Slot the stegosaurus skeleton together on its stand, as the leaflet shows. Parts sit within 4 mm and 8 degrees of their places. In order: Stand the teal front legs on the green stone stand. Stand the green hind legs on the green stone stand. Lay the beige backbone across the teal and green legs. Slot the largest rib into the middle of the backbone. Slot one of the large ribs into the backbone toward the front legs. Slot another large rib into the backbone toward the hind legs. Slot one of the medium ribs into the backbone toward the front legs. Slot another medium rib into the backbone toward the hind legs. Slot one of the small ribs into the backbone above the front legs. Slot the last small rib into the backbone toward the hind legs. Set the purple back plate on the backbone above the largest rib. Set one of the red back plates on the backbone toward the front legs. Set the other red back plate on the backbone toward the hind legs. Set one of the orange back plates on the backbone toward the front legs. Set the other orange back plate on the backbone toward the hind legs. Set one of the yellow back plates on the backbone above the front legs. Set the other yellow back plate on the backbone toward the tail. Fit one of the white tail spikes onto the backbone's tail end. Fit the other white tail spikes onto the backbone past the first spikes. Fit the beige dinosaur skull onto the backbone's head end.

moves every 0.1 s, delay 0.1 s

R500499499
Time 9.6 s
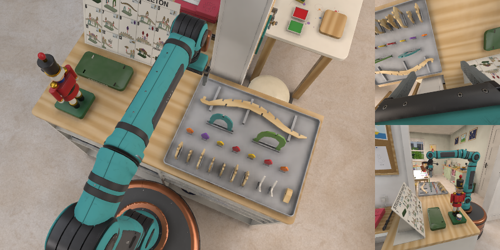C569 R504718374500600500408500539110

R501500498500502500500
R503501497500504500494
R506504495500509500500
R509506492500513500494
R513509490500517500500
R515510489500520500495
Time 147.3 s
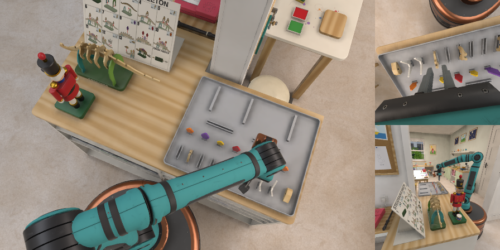C569 R558760299499600500408499539023

R500524499500500499500
R499517500
R499512500
R499507501
hold
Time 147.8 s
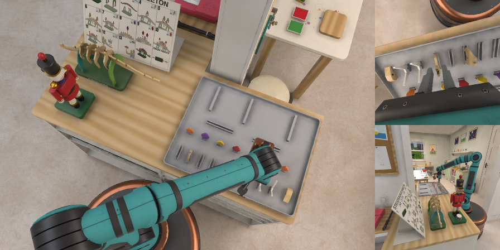C569 R559769299500600500408500539023

R499501500
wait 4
R498499500
hold
hold
hold
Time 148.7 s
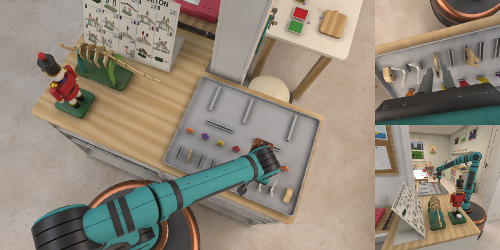C569 R559770299500600500408500539023

hold
R499499500500500500478
hold
hold
hold
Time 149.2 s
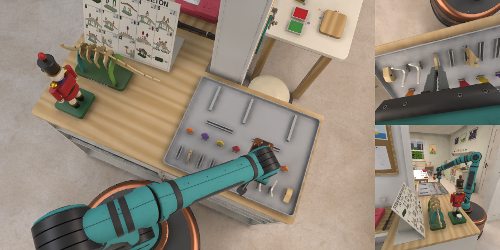C569 R559770299500600500408500539006

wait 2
R499491499
R499482499
R498467499
R497457500
R493451504
R488452510
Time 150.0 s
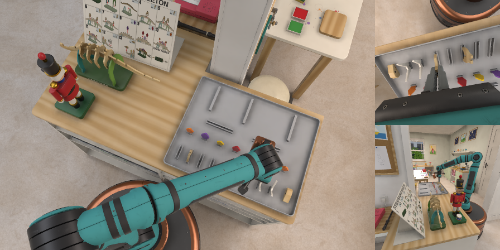C569 R559763299500600500408500539006

R477461520
R466471530
R456481538
R451486542
R449488544
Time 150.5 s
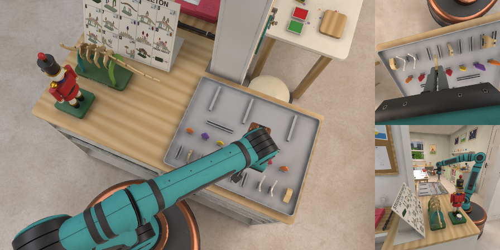C569 R550749307500600500408500539006

R449490545
R450490545
R450489545
R450488546
R449487546
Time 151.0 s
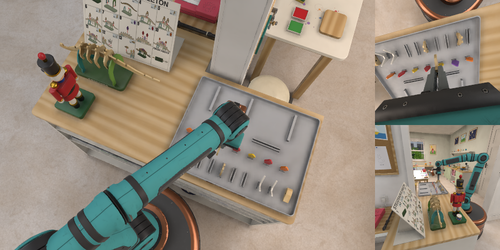C569 R531745324501600499408501539006

R450487545
R450487544501499501500
R451487545
R451487545
R451488545
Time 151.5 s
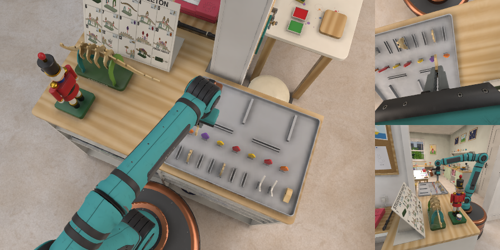C569 R512740342501600500408501538006

R450488545
R451488546
R451488547
R451489548
R451491548
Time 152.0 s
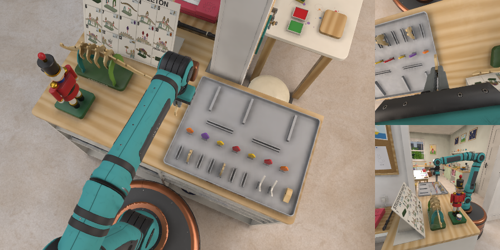C569 R493735359500600500408500538006

R451490547
R451490546
R450489545
R449489545
R449488545
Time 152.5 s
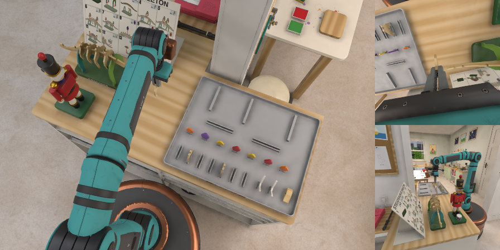C569 R474732377500600500408500538006

R450489545
R449489544
R448490543
R446491541
R446492539
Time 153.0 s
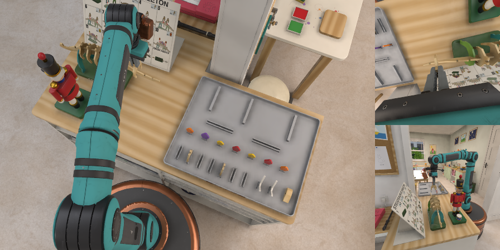C569 R455728394500600500408500538006

R450497535
R457504530
R469514521
R481524512
R491526504
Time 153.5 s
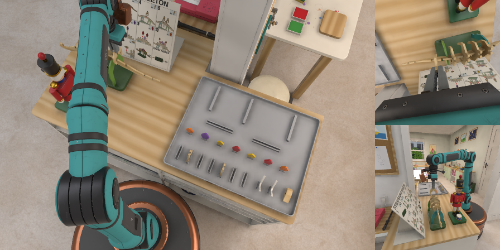C569 R437728407500600500408500538006

R496524500
R498515499
hold
R500502499
hold
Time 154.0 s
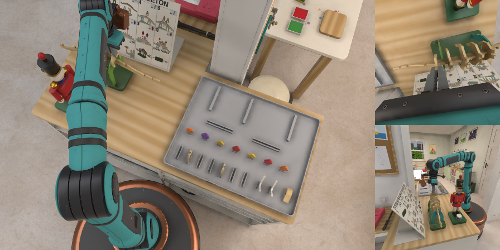C569 R434736409500600500408500538006

hold
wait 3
R502498498
hold
hold
hold
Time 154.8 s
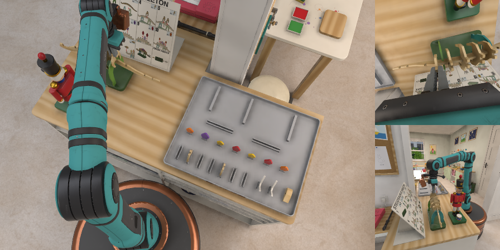C569 R434736408500600500408500538006

hold
R501499499
R502501499
R503502499
R502503499
R502504499
R501504499
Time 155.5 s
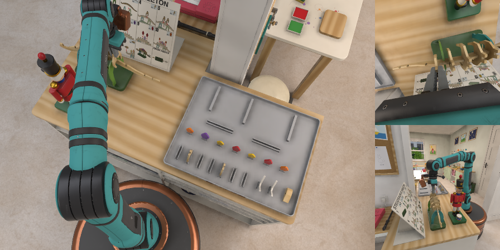C569 R435737409500600500408500538006

R501504498
R501504498
R501504498
R501504499
R500504499
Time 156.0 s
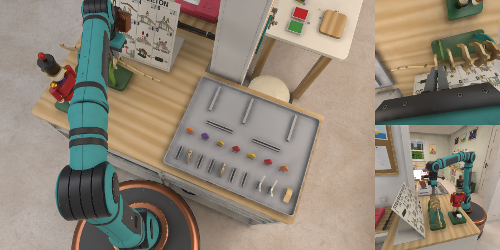C569 R435739408500600500408500538006

R500504499
R500504499
R501504499
R501504499
R500498499
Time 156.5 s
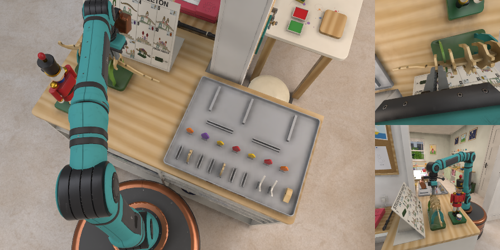C569 R435741408500600500408500538006

R500498499
hold
hold
hold
hold
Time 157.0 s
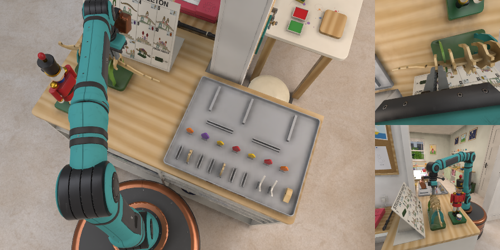C569 R435741408500600500408500538006

hold
R500498499
hold
R499497500
hold
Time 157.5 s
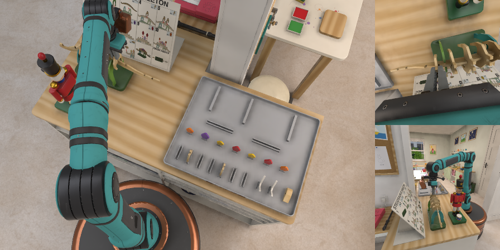C569 R435741408500600500408500538006

hold
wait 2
R500498499
R499498499
R498498499
R498500499
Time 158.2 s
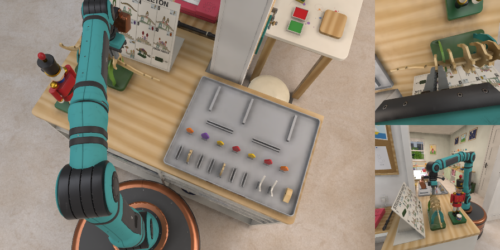C569 R434740409500600500408500538006

R499501499
R500502499
R500502499
R501503499
R500498499
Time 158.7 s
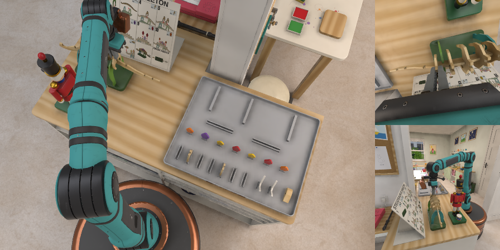C569 R434741409500600500408500538006

hold
hold
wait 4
R502498498
hold
R502499498
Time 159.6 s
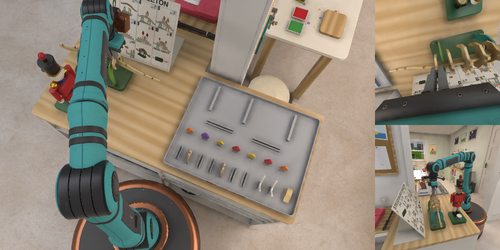C569 R434740409500600500408500538006

R501500499
R501502499
R501502499
R501502499
R501502499
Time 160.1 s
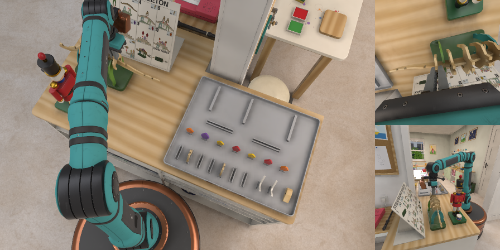C569 R434741409500600500408500538006

R500502499
R500502499
hold
R500501499
R500501499
